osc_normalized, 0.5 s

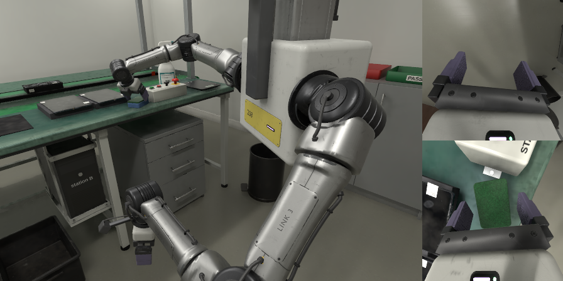R 394 -698 828, -34 -48 -81, -82 58 0, 88. L 437 23 588, 9 -13 -99, -18 -98 11, 94. Base. Camera 412 599 1156, -26 -87 -42, -95 30 -2

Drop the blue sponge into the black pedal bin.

[-0.019, -0.026, -0.129, 0.000, 0.008, -0.003, -0.87, 0.000, 0.000, 0.000, 0.000, 0.000, 0.000, -1.00, 0.000, 0.000, 0.000]
